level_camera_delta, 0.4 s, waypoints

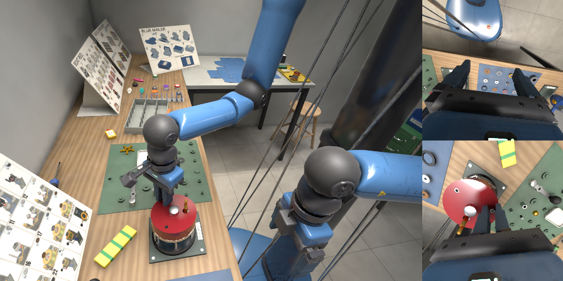R -80 516 398, 0 100 0, -82 0 58, 16. L 202 453 244, 0 100 0, 21 0 -98, 94. Base. Camera 645, 6 61 79, 100 -9 0

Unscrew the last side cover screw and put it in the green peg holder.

R500500500499498499484 L500500500 B500500500
